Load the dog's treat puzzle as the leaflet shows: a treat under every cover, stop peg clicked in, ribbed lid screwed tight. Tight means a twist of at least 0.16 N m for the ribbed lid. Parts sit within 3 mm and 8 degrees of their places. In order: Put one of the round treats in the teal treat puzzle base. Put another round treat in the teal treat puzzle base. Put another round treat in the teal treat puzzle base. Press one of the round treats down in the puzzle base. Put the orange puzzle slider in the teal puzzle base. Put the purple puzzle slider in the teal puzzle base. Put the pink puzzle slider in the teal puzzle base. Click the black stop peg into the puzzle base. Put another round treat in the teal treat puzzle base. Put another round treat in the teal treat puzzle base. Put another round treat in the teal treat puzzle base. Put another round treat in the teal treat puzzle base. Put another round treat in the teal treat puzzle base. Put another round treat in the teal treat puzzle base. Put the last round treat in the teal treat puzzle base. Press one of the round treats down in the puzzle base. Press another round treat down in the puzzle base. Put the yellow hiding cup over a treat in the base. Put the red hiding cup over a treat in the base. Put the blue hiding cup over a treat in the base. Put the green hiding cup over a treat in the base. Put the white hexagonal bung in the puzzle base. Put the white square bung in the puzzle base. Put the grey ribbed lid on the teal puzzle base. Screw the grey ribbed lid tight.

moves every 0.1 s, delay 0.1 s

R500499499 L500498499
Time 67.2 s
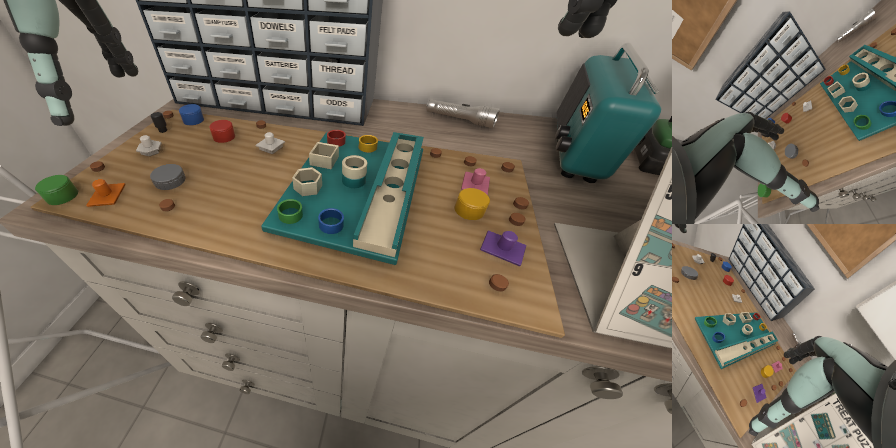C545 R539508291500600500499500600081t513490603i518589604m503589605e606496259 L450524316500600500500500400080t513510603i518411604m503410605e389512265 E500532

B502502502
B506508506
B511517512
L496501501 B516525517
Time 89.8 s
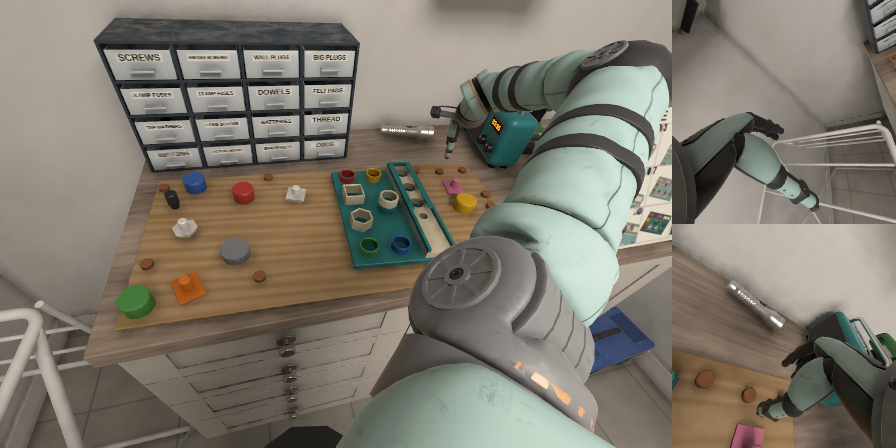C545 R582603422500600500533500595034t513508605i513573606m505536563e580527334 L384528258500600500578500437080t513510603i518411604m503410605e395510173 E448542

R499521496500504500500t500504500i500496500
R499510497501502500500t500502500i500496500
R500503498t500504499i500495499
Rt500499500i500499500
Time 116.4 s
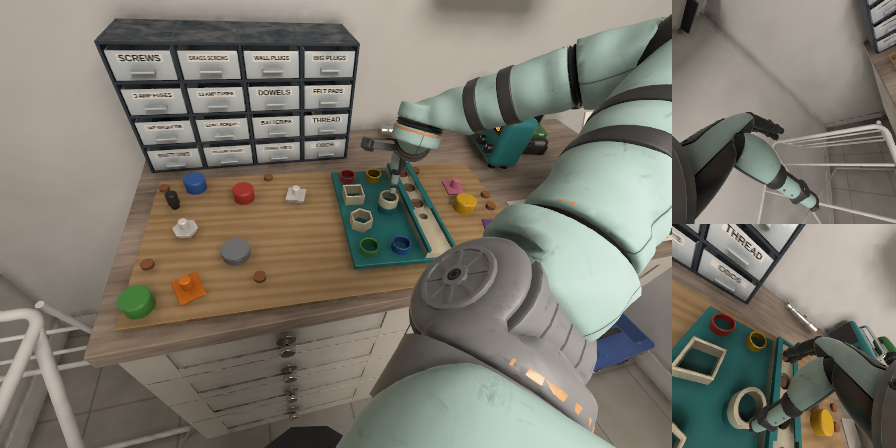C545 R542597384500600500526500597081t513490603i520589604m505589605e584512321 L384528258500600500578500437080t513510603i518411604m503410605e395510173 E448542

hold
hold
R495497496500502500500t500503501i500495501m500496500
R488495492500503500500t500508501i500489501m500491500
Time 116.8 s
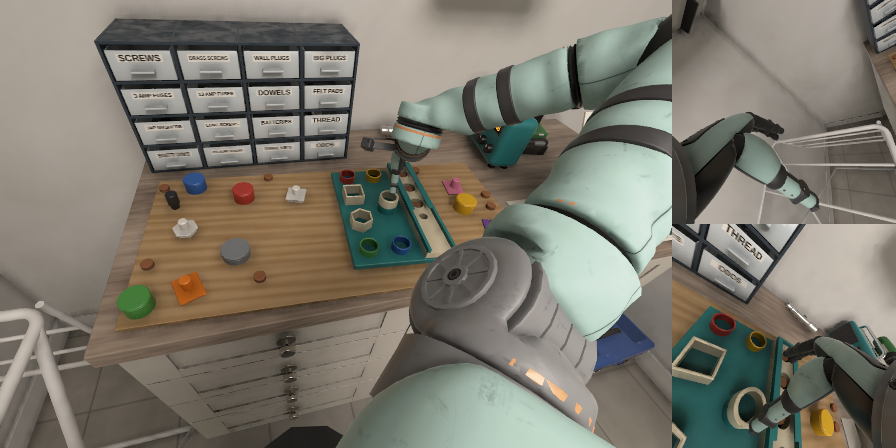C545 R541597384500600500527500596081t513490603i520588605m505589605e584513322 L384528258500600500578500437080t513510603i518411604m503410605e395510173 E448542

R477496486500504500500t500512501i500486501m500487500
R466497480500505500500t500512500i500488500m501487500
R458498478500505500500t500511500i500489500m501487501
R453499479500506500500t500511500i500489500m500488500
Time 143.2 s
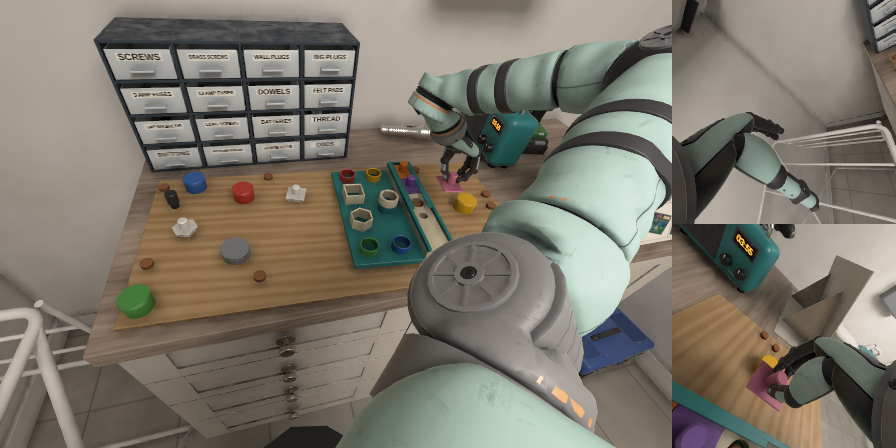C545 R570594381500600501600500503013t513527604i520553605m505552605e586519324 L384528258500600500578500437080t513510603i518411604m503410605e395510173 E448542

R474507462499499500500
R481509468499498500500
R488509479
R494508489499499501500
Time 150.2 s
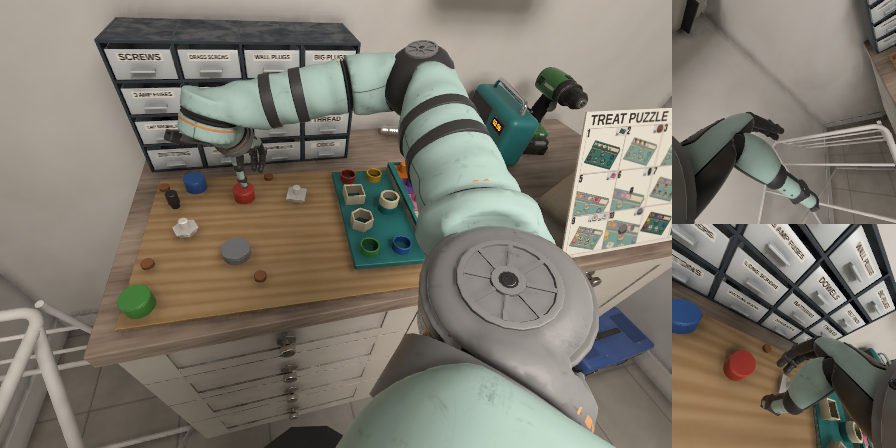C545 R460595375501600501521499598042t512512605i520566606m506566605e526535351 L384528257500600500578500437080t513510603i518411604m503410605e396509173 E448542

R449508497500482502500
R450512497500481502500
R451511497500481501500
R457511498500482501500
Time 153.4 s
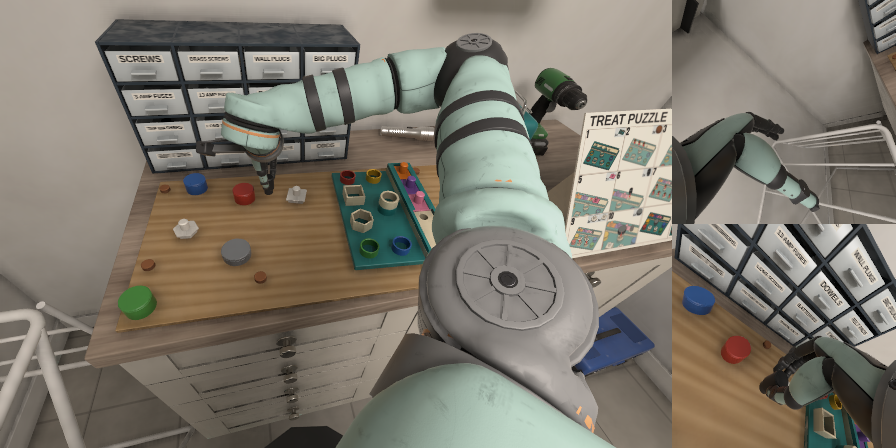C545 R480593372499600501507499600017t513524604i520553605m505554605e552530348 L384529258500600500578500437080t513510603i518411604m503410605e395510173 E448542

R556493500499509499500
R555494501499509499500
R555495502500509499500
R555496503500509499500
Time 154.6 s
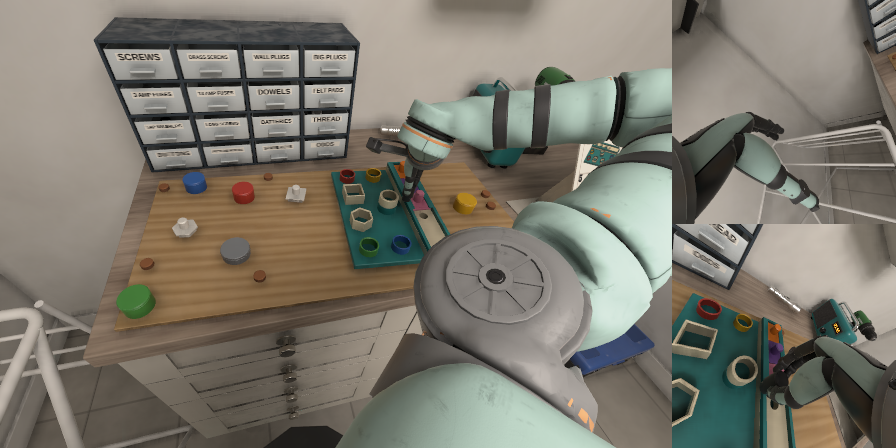C545 R551594370500600500547500588017t512524604i520553605m505555605e597520310 L384528258500600500578500437080t513510603i518411604m503410605e395510173 E448542

R524515494500507500500
R512512497500504499500
R504507499500502499500
R501501499500501500500
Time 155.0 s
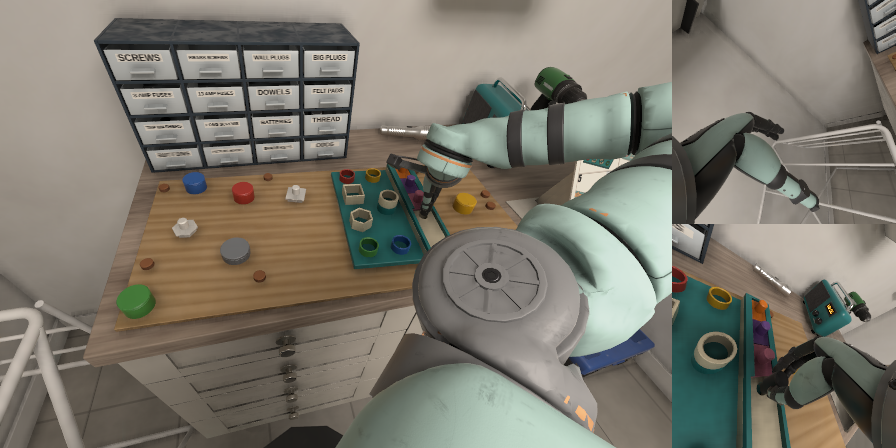C545 R558600369500600500553500585017t512524604i520553605m505555605e597520309 L384528258500600500578500437080t513510603i518411604m503410605e395510173 E448542

hold
hold
hold
hold
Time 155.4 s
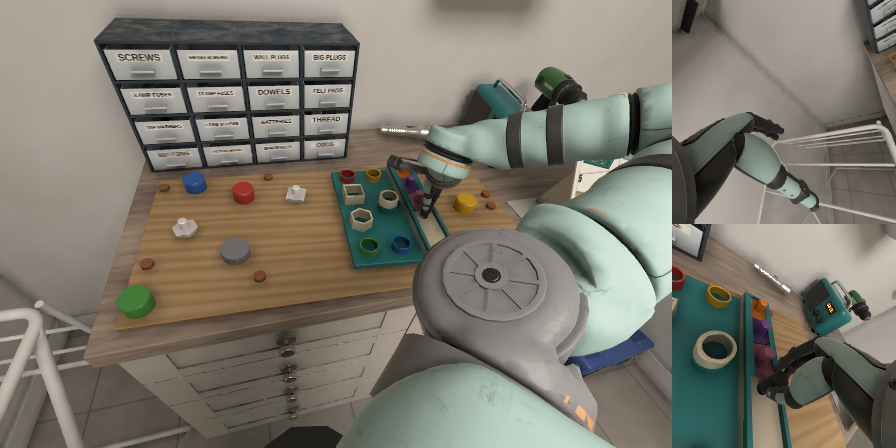C545 R558600369500600500553500585017t512524604i520553605m505555605e597520308 L384528258500600500578500437080t513510603i518411604m503410605e395510173 E448542

R500501499502500500500
R500504498504500500500
R500505498
R500506498
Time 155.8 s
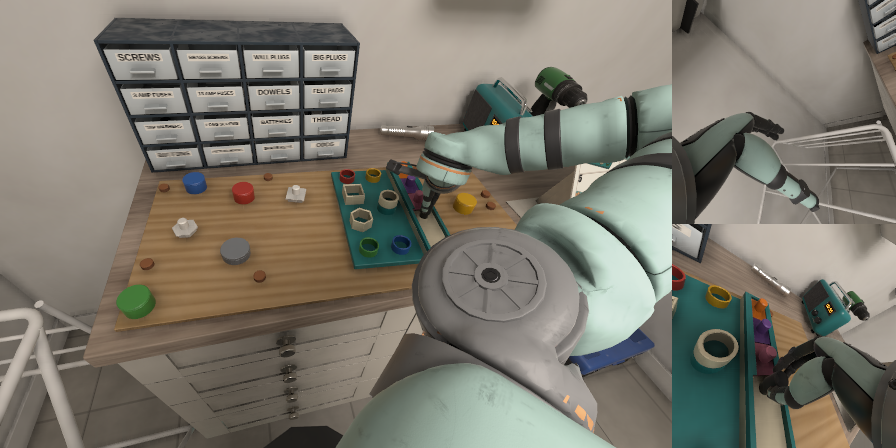C545 R558602369500600504553497585017t511524604i520553605m505555605e597520309 L384528258500600500578500437080t513510603i518411604m503410605e395510173 E448542

R500506498t502515495
R500507499
R501508499e499505505
R501509499
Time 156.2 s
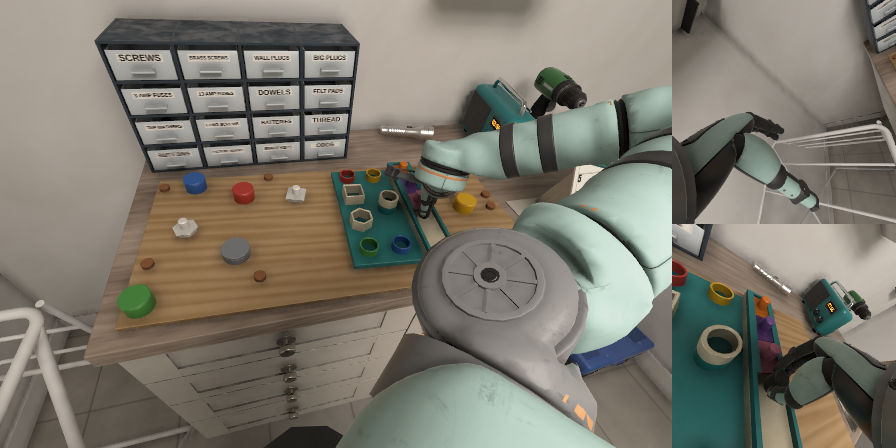C545 R558604369500600504553496585016t512525604i521553605m505555604e597521311 L384528258500600500578500437080t513510603i518411604m503410605e395510174 E448542

hold
hold
R501501499
R501498499
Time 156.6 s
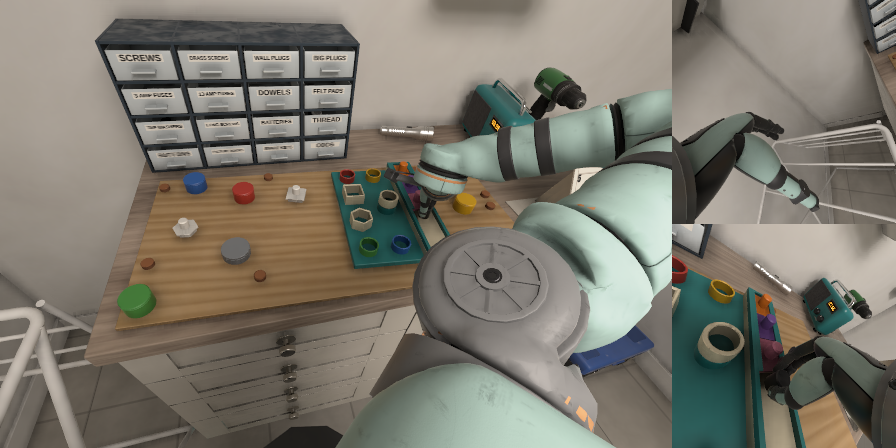C545 R558605369500600504553496585016t511525604i521553605m505555604e597521311 L384528258500600500578500437080t513510603i518411604m503410605e395510174 E448542

R501497499
R501496499
R501496499
hold
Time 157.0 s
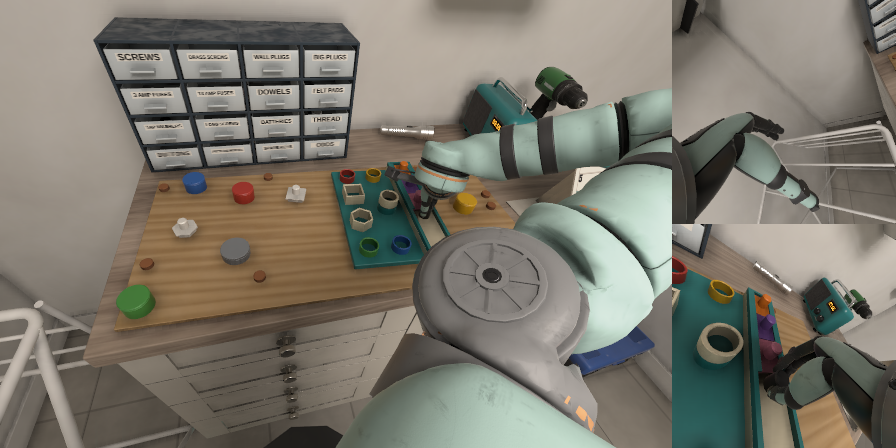C545 R558604369500600504553497585017t512525604i521553605m505555605e597521310 L384528258500600500578500437080t513510603i518411604m503410605e395510173 E448542

Rt503514496i498491497
hold
R500498498
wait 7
Ri498492497
R500497499t501507499i499496499m500497499
R500496499t500499500i500501500m500501500
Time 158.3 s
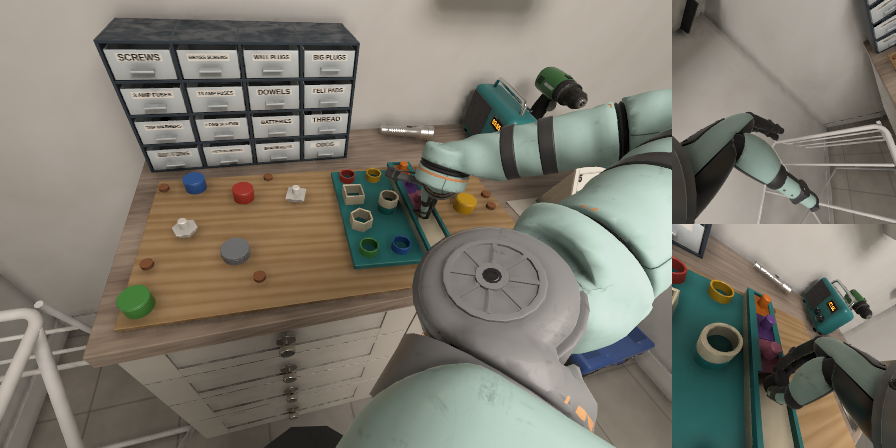C545 R558604369500600504553497585017t512524604i520553605m505555605e597521310 L384528258500600500578500437080t513510603i518411604m503410605e395510173 E448542

hold
Rt500499500i500502500m500502500
Rt500499500i500502500m500502500
R500498499t500497500i500503500m500503500
Rt501492500i500509500m500508500
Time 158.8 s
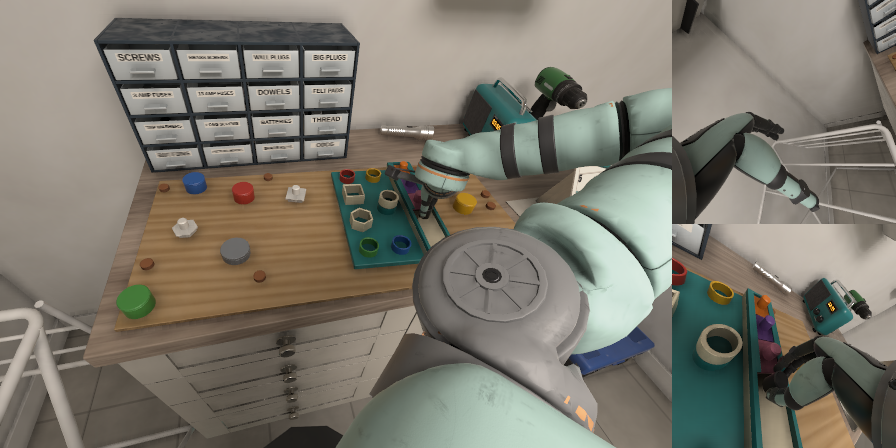C545 R558604369500600504553497585022t511522604i521556605m505558605e597521310 L384528258500600500578500437080t513510603i518411604m503410605e395510173 E448542

Rm500506500
hold
hold
Rm500501500
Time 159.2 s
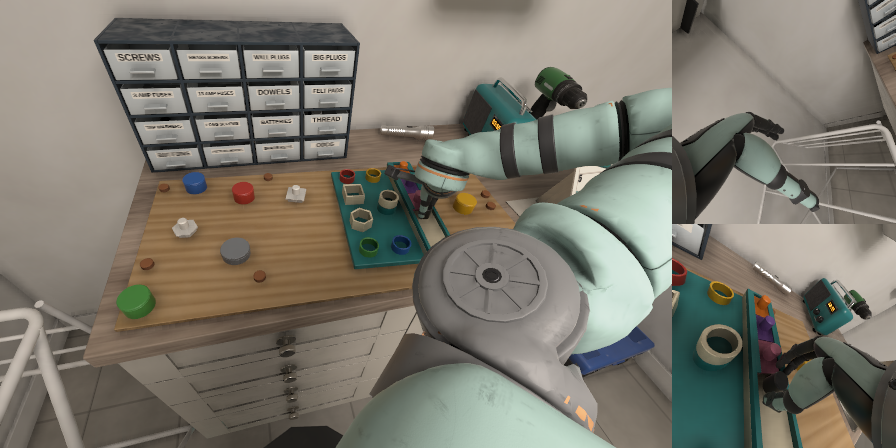C545 R558604369500600504553497585038t512514604i520564605m505565605e597521310 L384528258500600500578500437080t513510603i518411604m503410605e395510173 E448542

hold
Ri499500500
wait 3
R501493499
R502486500
R505483503499500500500
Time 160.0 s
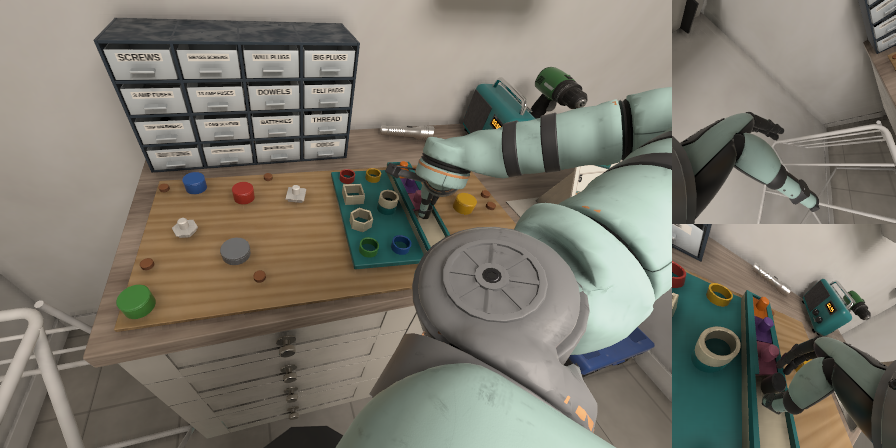C545 R558601369500600504553497585038t512514604i520564605m505565605e598520308 L384528258500600500578500437080t513510603i518411604m503410605e395510173 E448542

R510482507498500500500
R515486510
R519491511499500500500e504502492
R521497511e502500495
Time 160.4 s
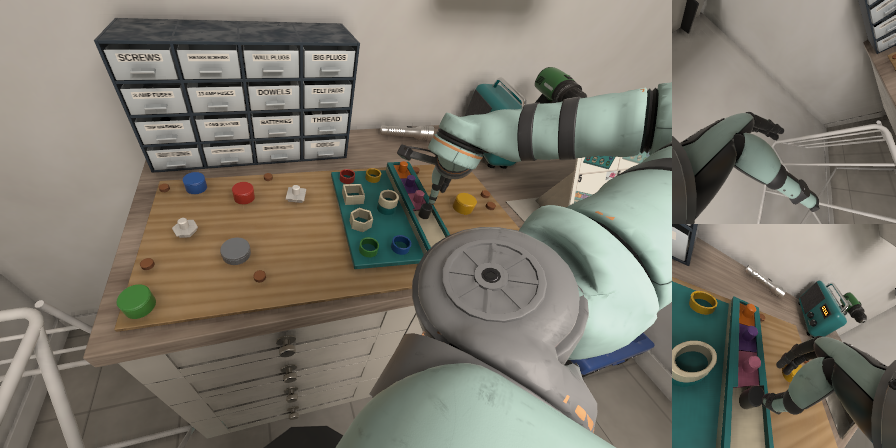C545 R564596374500600501553499585038t512514604i520564605m505565605e599520304 L384528258500600500578500437080t513510603i518411604m503410605e395510173 E448542

R520502510499500500500e498495499
R515502506e497495501
hold
R501498499
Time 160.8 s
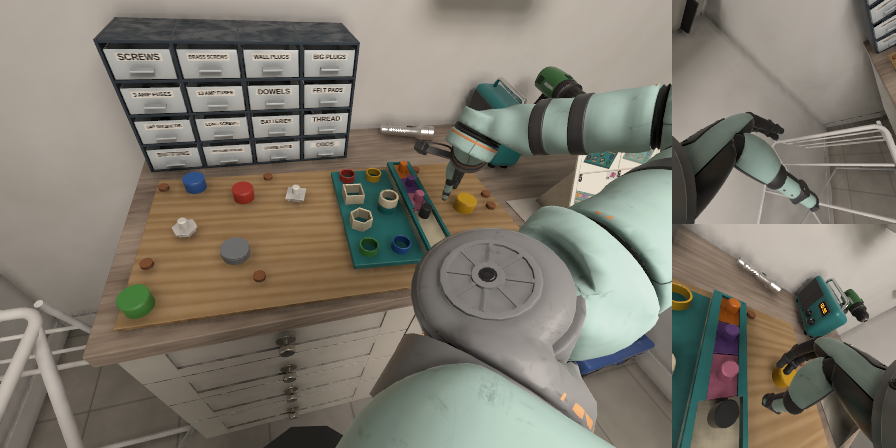C545 R570597377500600500553500585038t512514604i520564605m505565605e599518304 L384528258500600500578500437080t513510603i518411604m503410605e395510173 E448542

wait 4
R501499498
hold
hold
hold
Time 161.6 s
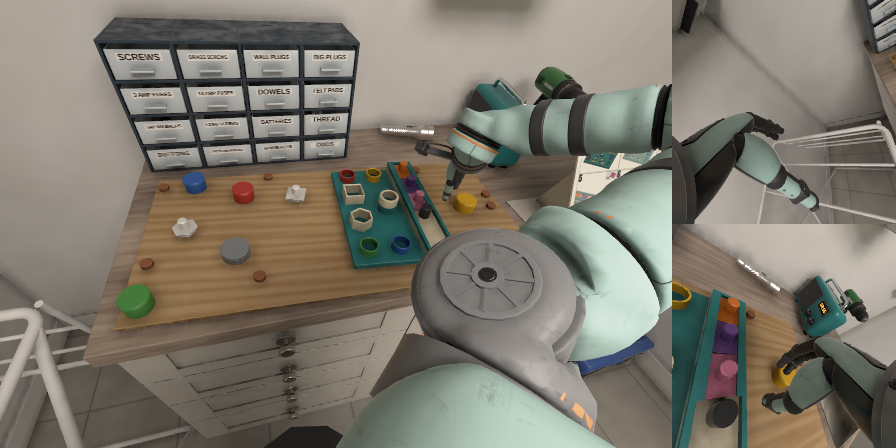C545 R570597377500600500553500585038t512514604i520564605m505565605e599518304 L384528258500600500578500437080t513510603i518411604m503410605e395510173 E448542

Rt500499500i500502500m500499500
Rt500493501i499508501m499490495
Rt500484501i496517501m499476480
Rt500479499i495521499m500475468
Rt501482498i495516497m501483466
Ri496508497m501494479
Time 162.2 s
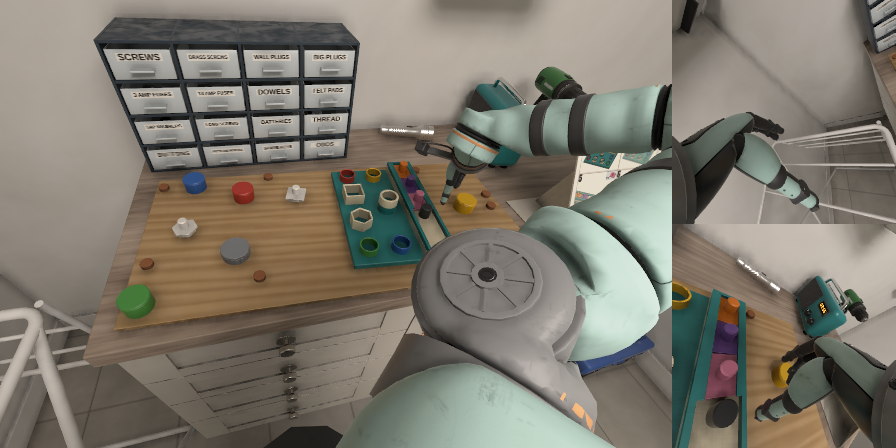C545 R570597377500600500553500585054t512495605i515586605m505538575e599518304 L384528258500600500578500437080t513510603i518411604m503410605e395510173 E448542

Rm500499489
Rm500499495
Rt500499500
hold
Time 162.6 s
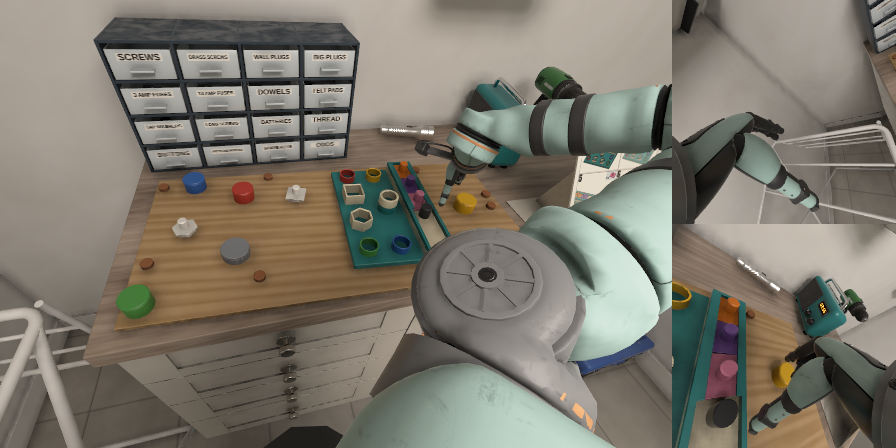C545 R570597377500600500553500585059t513490603i513585605m505536563e599518304 L384528258500600500578500437080t513510603i518411604m503410605e395510173 E448542

Ri500499500m500500499
R503497501t500506501i500494500
R508495504t500511501i500489500
R517497509t500511501
R526501515t500513500i500491499
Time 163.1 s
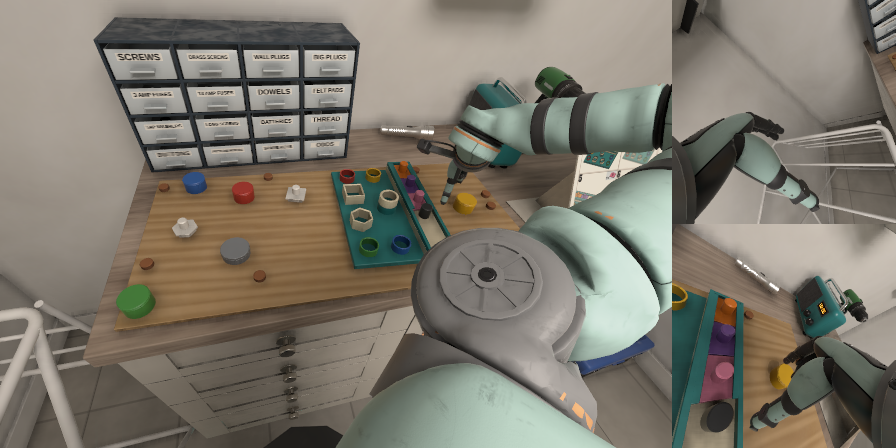C545 R573596378500600500553500585047t513497604i513576606m505536563e599518303 L384528258500600500578500437080t513510603i518411604m503410605e395510173 E448542

R531504518t500512500i500489500e501505504
R532506519t500512500i500495500e501507506
R532508519t500509500i500495500e499507508
R531509518t500502500i500497500e498507510
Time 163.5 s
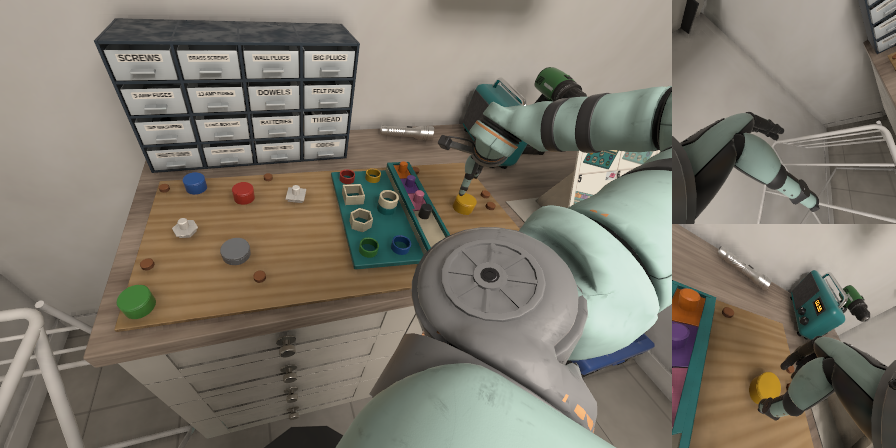C545 R586599387500600499553501585028t513511605i513567605m505536562e599521306 L384528258500600500578500437080t513510603i518411604m503410605e395510173 E448542

R530510518t500502500e497508512
R530511518t500499500i500499500e496508515
R529514516t500505499i500494499m500500499e494509517
R527517515t500502500i500499500m501500500e492509519
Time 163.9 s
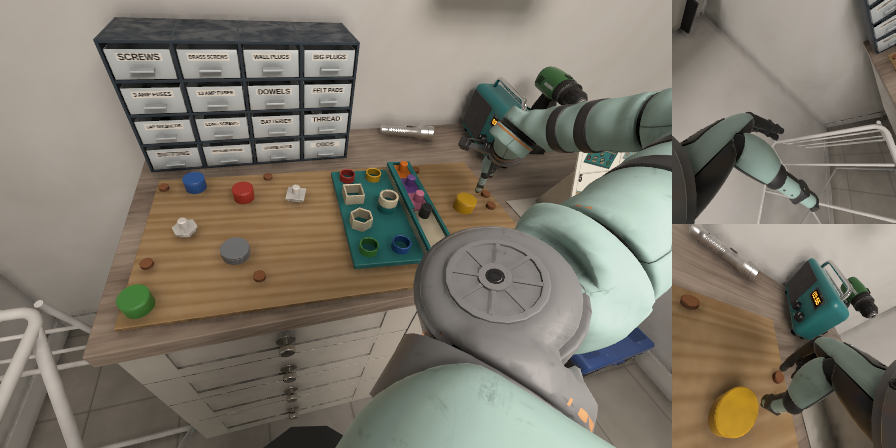C545 R600605395499600499553501585025t513513605i513564605m505536562e597524312 L384528258500600500578500437080t513510603i518411604m503410605e395510173 E448542

R519516511t500505499i500495499m500500499
R510511505t499500500i500502500m500500501
R504505501
hold
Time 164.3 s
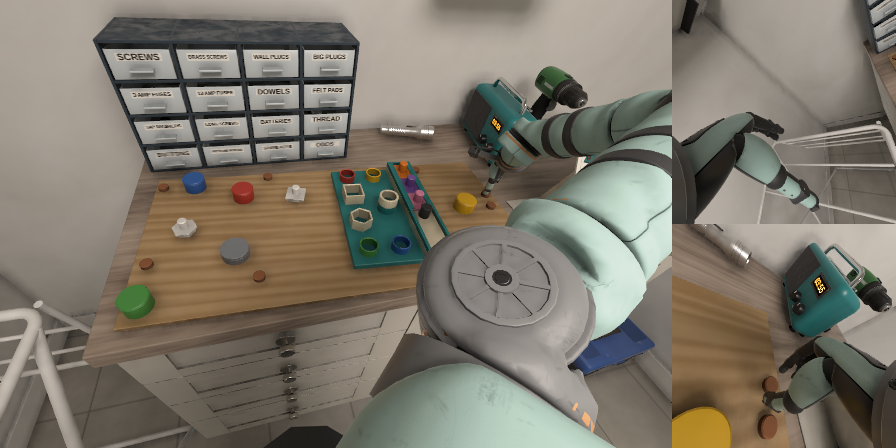C545 R607612399500600500553500585020t513516604i513561605m505536562e594526317 L384528258500600500578500437080t513510603i518411604m503410605e395510173 E448542

hold
Rt500499500
R500499499t500500501
R500502499t500505500i500495500
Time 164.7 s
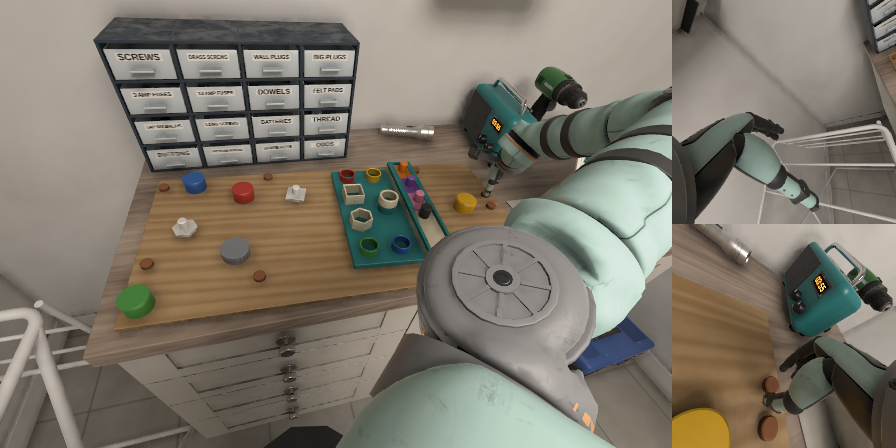C545 R607612400500600500553500585022t512515604i513563605m505536563e594526318 L384528258500600500578500437080t513510603i518411604m503410605e395510173 E448542

R500507498i500491500e494498508
R500507498t500505500i500496501
Rt500504500i500496500
R500499498t500504500i500497500
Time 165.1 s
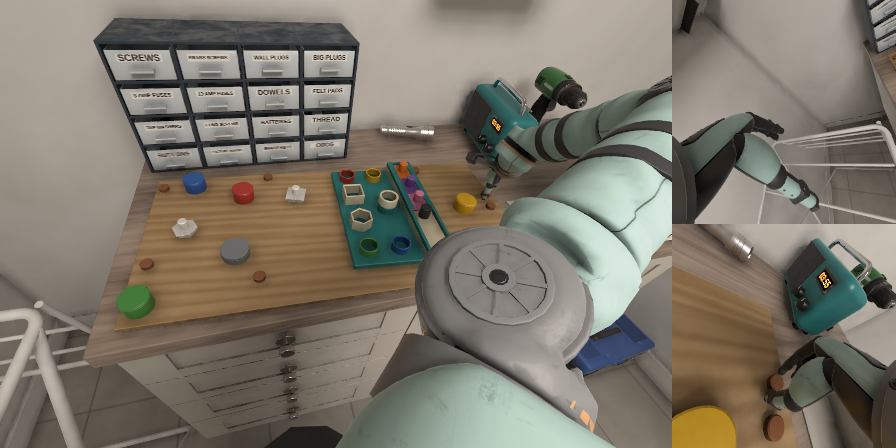C545 R607615399500600500553500585014t513520604i513557605m505536563e593526320 L384528258500600500578500437080t513510603i518411604m503410605e395510173 E448542

Rt500504500
Rt500503499i500496499m500500499
Rt501507498i501491498m500500497
Rt501507498
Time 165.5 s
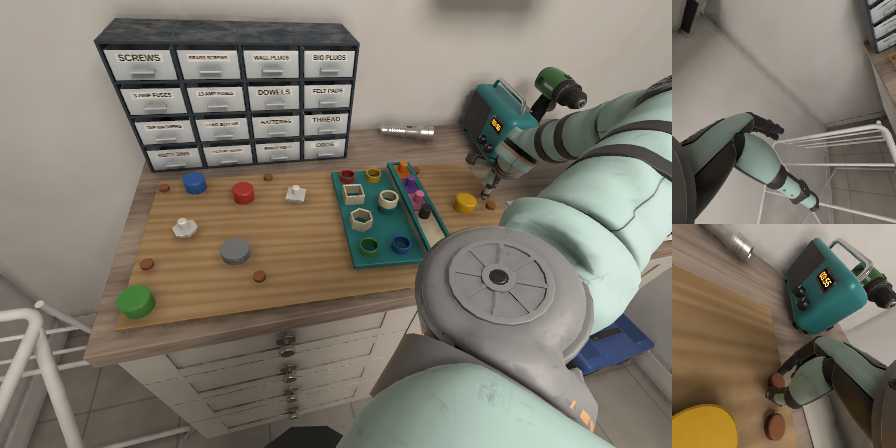C545 R607615399500600500553500585010t513523604i513556605m505536563e593526320 L384528258500600500578500437080t513510603i518411604m503410605e395510173 E448542

Rm500500497
R497496499i501492498m500500497
R493492499
R483487500m500500497
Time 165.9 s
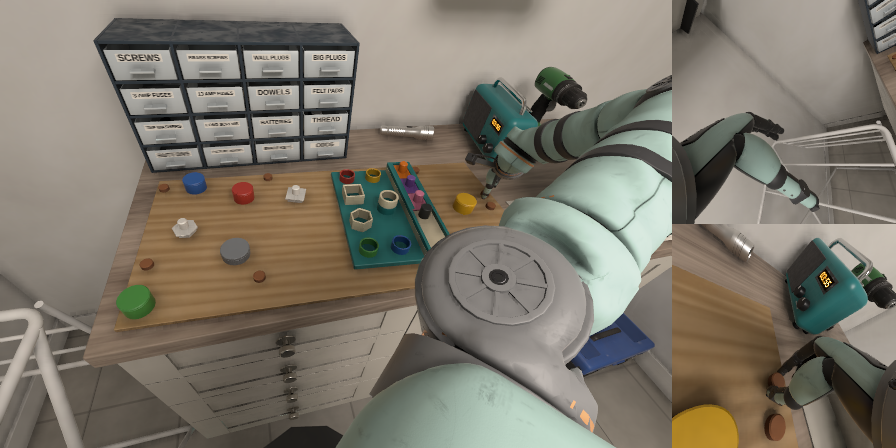C545 R606614399500600500553500585009t513524604i513554605m505537558e593526320 L384528258500600500578500437080t513510603i518411604m503410605e395510173 E448542

R470482501t500507498
R461480502
R458480502m500500498
R457481502
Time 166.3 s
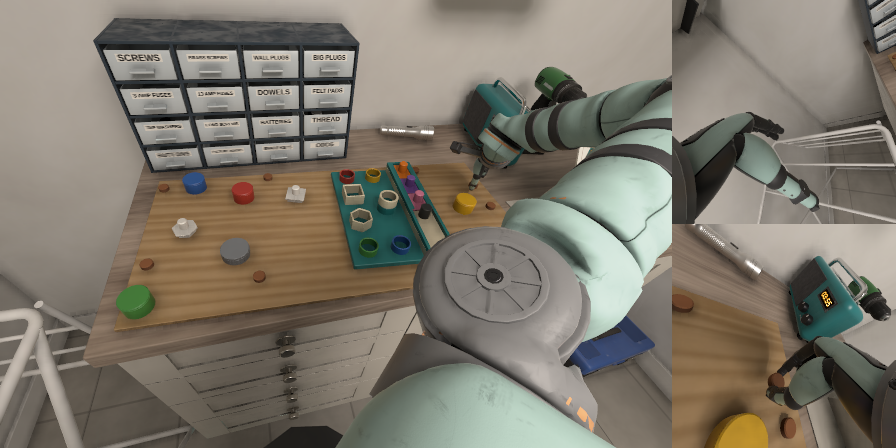C545 R592607401500600500553500585009t513524604i513554605m505537556e592523319 L384528258500600500578500437080t513510603i518411604m503410605e395510173 E448542

R457483503
R456484503m500501498
R456485502
R456486502
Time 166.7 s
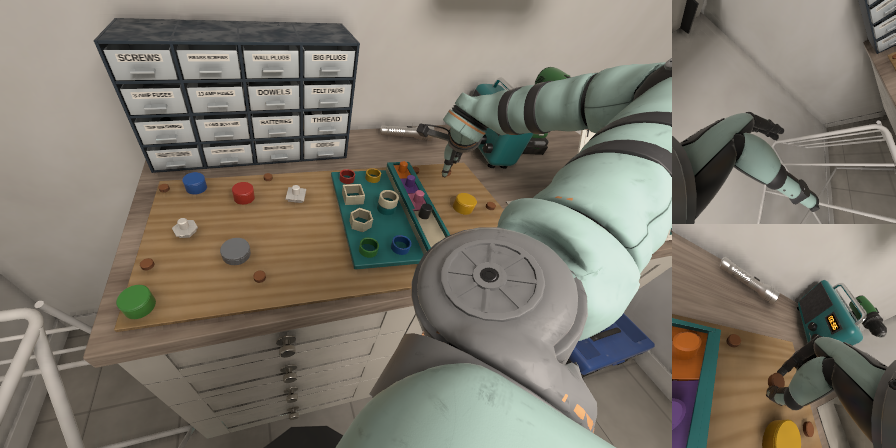C545 R572600402500600500553500585009t513524604i513554605m505537554e589522323 L384528258500600500578500437080t513510603i518411604m503410605e395510173 E448542

R455487503
R455490503
R455493502
R455498502
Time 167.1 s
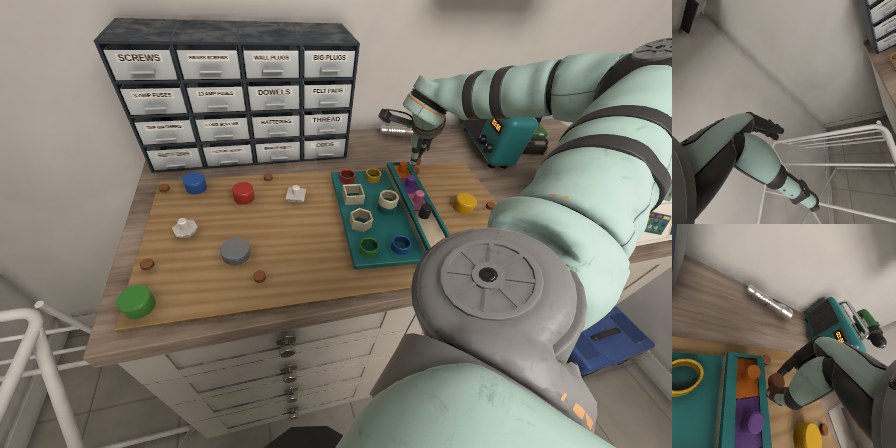C545 R552596404500600500553500585009t513524604i513554605m505538553e583524330 L384528258500600500578500437080t513510603i518411604m503410605e395510173 E448542

R456504503
R465512502
R479521500
R491520499
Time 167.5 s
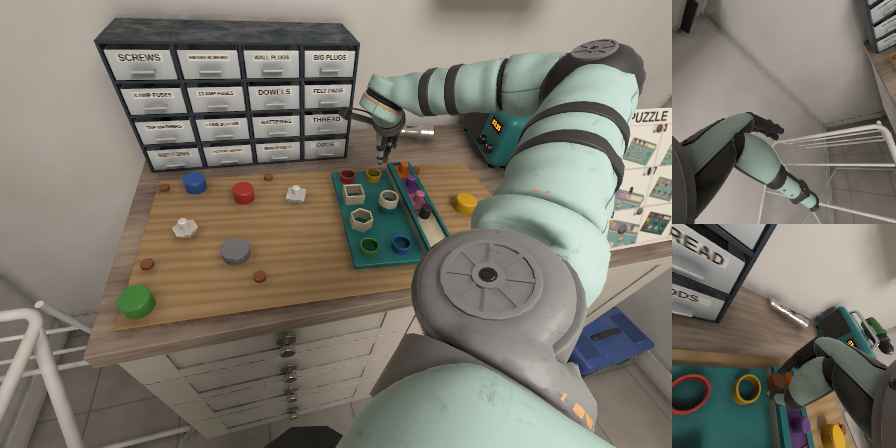C545 R535600405500600500553500585009t513524604i513554605m505538553e574528339 L384528258500600500578500437080t513510603i518411604m503410605e395510173 E448542

R498513499
R500505498
hold
hold
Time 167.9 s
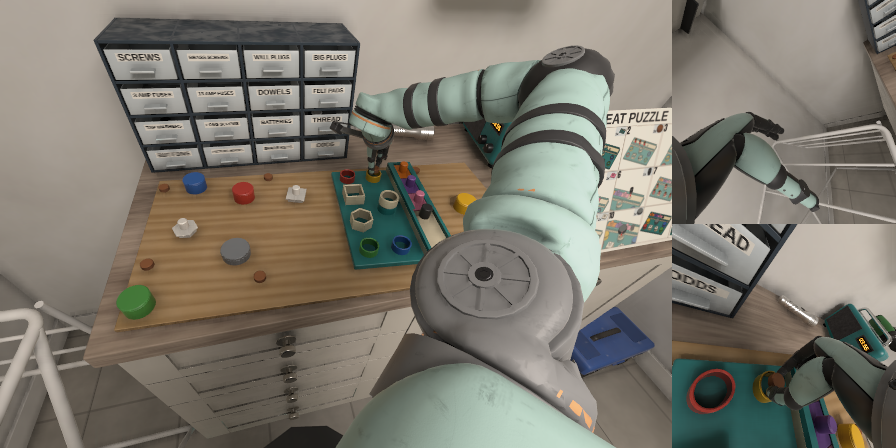C545 R534606405500600500553500585009t513524604i513554605m505538553e572529340 L384528258499600500578500437080t513510603i518411604m503410605e395510173 E448542

R500498499
R500500499t500503499i500497499
Rt500499500i500501500
R500499499
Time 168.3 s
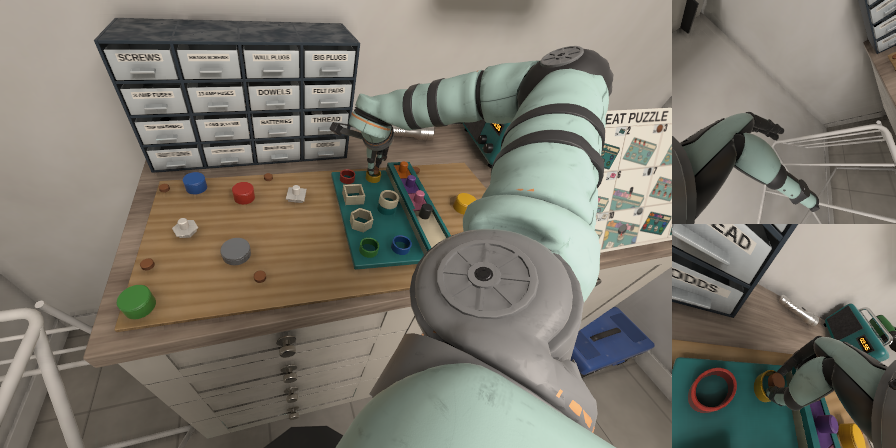C545 R534606406500600500553500585010t513523604i513555605m505538553e572530340 L384528258500600500578500437080t513510603i518411604m503410605e395510173 E448542

Rt500498500i500502500
R500498498t500498500i500502500
Rt500497500i500503500
Rt500494500i500507500m500499504
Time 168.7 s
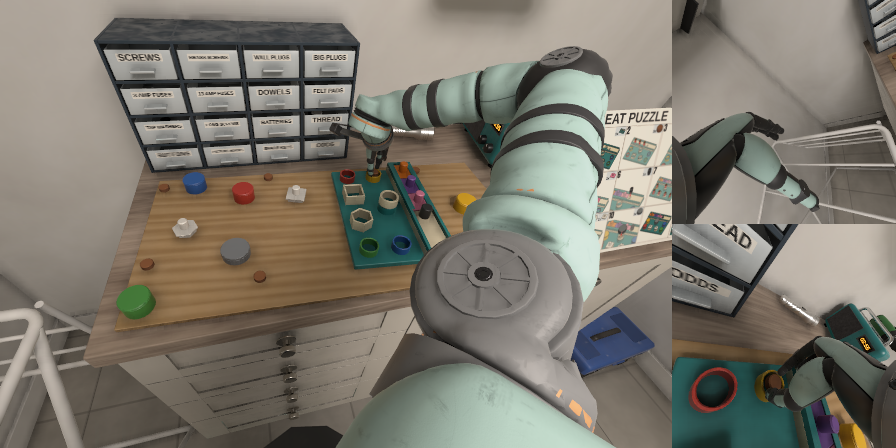C545 R534607405500600500553500585013t512521604i513557605m505538553e572530340 L384528258500600500578500437080t513510603i518411604m503410605e395510173 E448542

Rm500499506
Rm500499506
Rm500500505
R500497499t500499501m500500504
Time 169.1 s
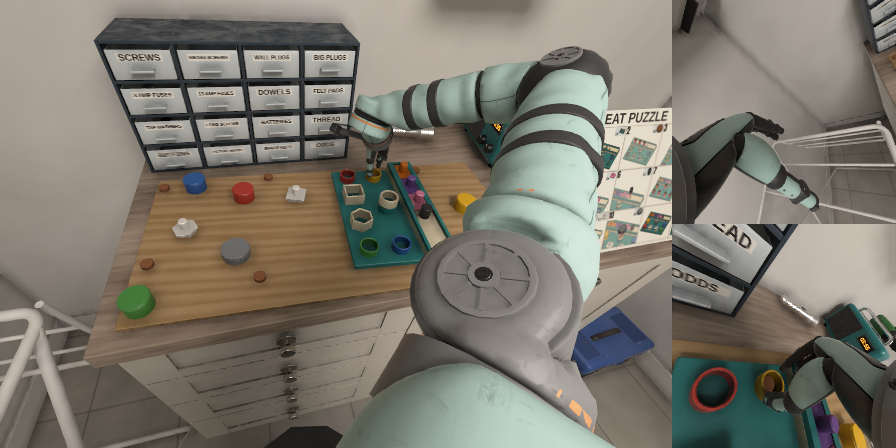C545 R534607405500600500553500585021t512516604i513563605m505536560e572530340 L384528258500600500578500437080t513510603i518411604m503410605e395510173 E448542

R501492499500498500500
R503485500500495500500
R510475503500491500500
R519468507500489500500
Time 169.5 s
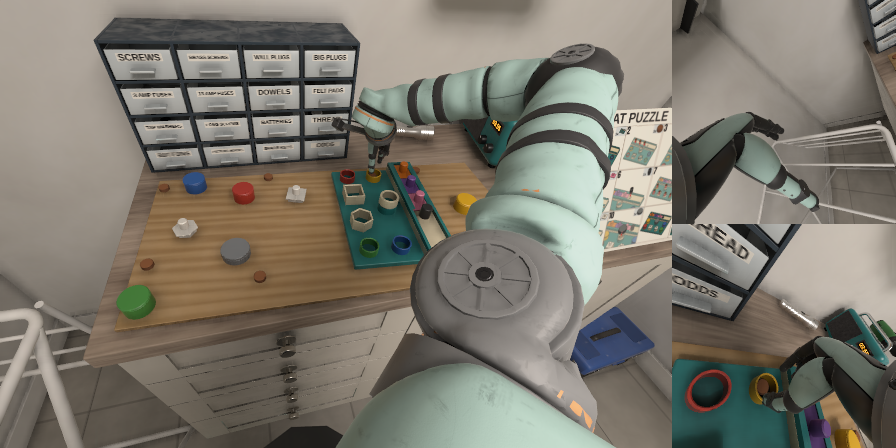C545 R536601406500600500547500588022t512515605i513563605m505536562e576527337 L384528258500600500578500437080t513510603i518411604m503410605e395510173 E448542

R529474512500489500500
R536485516501489500500
R538497518501488500500
R538507518500488500500
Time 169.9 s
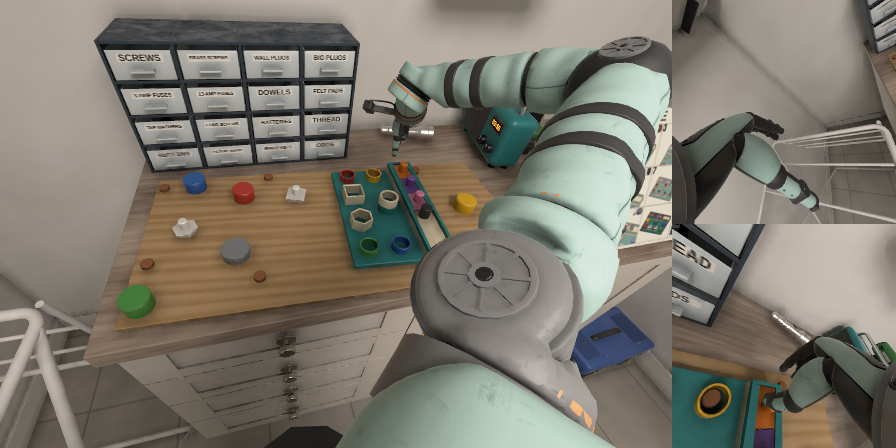C545 R548594413500600500532500595022t512515605i513563605m505536562e581525333 L384528258500600500578500437080t513510603i518411604m503410605e395510173 E448542

R535517516500488500500
R530524513501488500500
R522529509501489500500
R514529505500490500500
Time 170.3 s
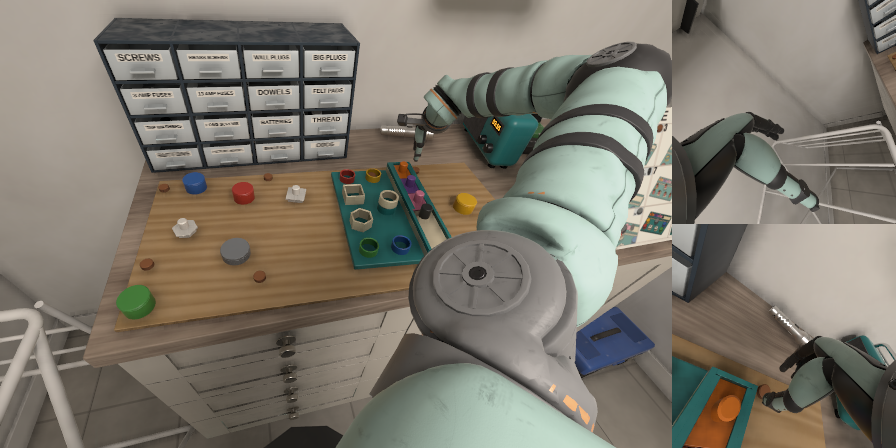C545 R563605420500600500512500599022t512516605i513563605m505536562e580527334 L384528258500600500578500437080t513510603i518411604m503410605e395510173 E448542

R507522502500492500500
R503512500501496500500
R501505498
hold
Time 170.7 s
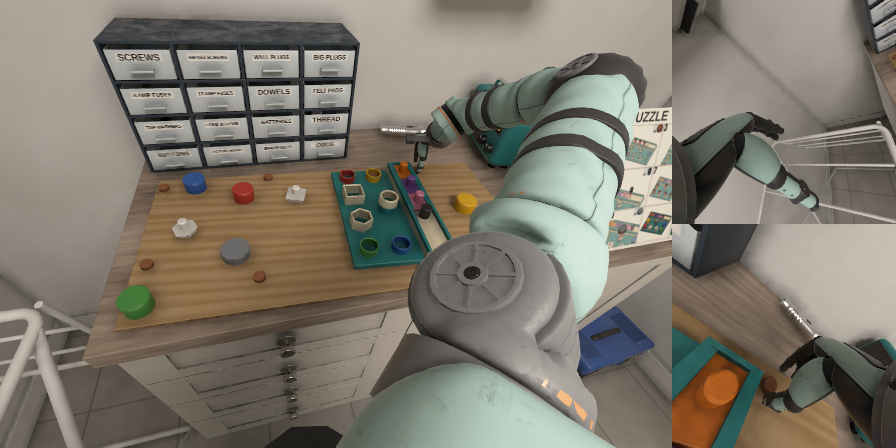C545 R565612421500600500505500600022t512516605i513563605m505536562e578529336 L384528258500600500578500437080t513510603i518411604m503410605e395510173 E448542

hold
hold
R499504499500499500500t500504500i500497500
R499509498t500506500i500495500
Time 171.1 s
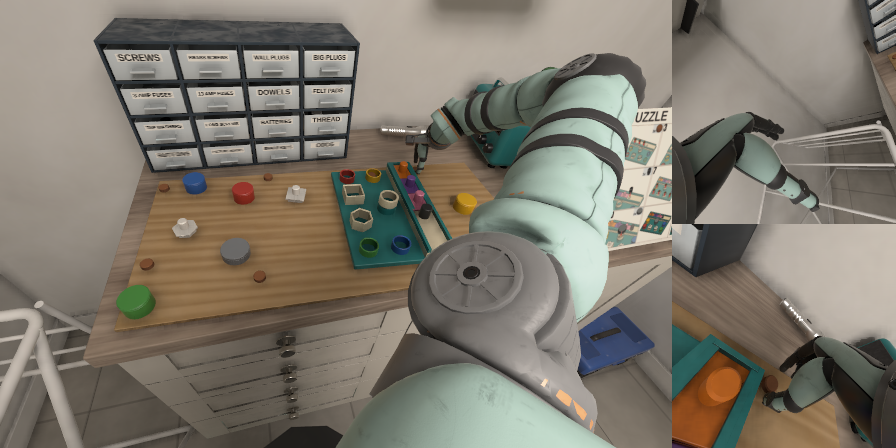C545 R565613421500600500504500600021t512516605i513563605m505536562e578530336 L384528258500600500578500437080t513510603i518411604m503410605e395510173 E448542

R500506498t500506500
Rt500506500i500495500
Rt500506499i500495500
Ri500495500
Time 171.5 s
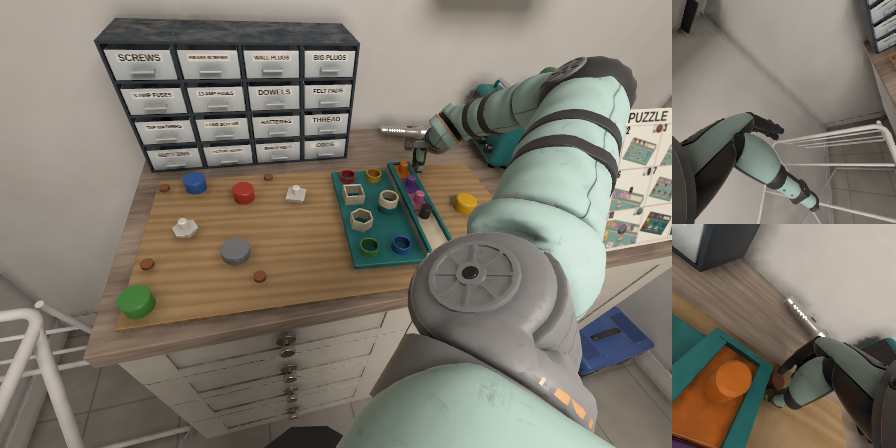C545 R565615421500600500504500600012t512522605i513557605m505536562e577530337 L384528258500600500578500437080t513510603i518411604m503410605e395510173 E448542

Rt500505499i500497499
Rt501508498i501493498m500500498
Ri501493498m500500497
R500497499t501508498
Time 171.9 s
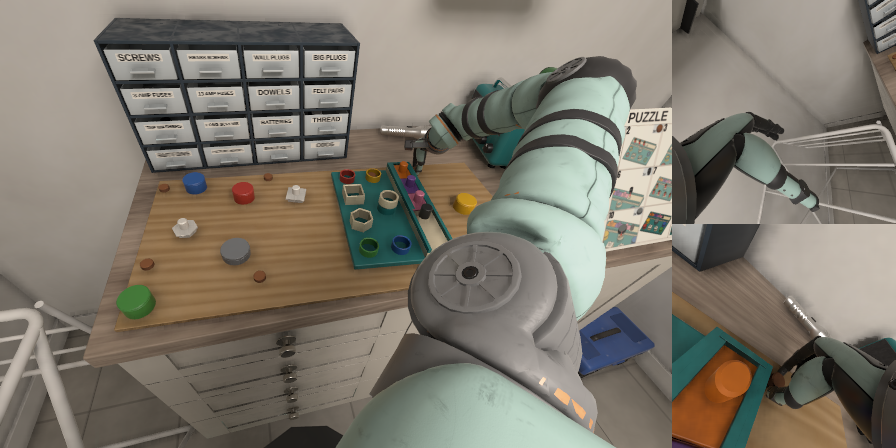C545 R565615421500600500504500600009t513524604i513555605m506536561e577530337 L384528258500600500578500437080t513510603i518411604m503410605e395510173 E448542

R500492499t501506499i501495499m500500497
R500484499t500503499i500497499m500500497
R496472497
R490461495
